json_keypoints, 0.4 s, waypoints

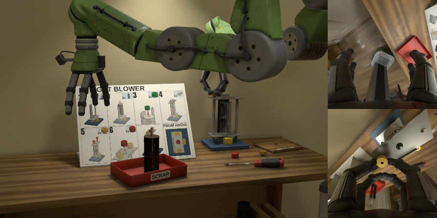R 587 -369 1080, -6 14 -99, -93 -36 0, 19, tips 18 -18 145, 18 18 146, -18 5 141, -18 -5 141. L 516 279 1113, 0 0 -100, 45 -89 0, 126, tips 18 74 147, 18 -74 147, -18 -74 147, -18 74 147. Base. Camera -372 916 1298, 68 -71 -18, -72 -69 0
{"right": {"points": [594.1, -385.8, 1199.0, 605.9, -362.3, 1080.2, 569.1, -376.5, 1080.3], "thumb": [18.1, -17.7, 145.4], "index": [18.4, 17.8, 145.8], "middle": [-18.4, 5.0, 141.1], "ring": [-18.4, -5.0, 141.3]}, "left": {"points": [516.4, 279.5, 1233.2, 548.9, 213.9, 1113.3, 483.6, 344.6, 1113.1], "thumb": [18.4, 74.0, 146.6], "index": [18.4, -74.1, 146.5], "middle": [-18.4, -74.1, 146.5], "ring": [-18.4, 74.1, 146.5]}, "base": [0.0, 0.0, 0.000]}

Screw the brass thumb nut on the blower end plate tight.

{"right": {"points": [593.3, -385.6, 1198.8, 612.8, -376.8, 1080.1, 591.6, -364.5, 1080.0], "thumb": [18.3, 7.8, 132.7], "index": [18.4, -19.0, 125.0], "middle": [-18.4, -16.9, 128.5], "ring": [-18.4, 16.7, 127.2]}, "left": {"points": [516.3, 279.9, 1233.1, 548.7, 214.2, 1113.2, 483.5, 345.0, 1113.0]}, "base": [0.1, 0.0, 0.000]}
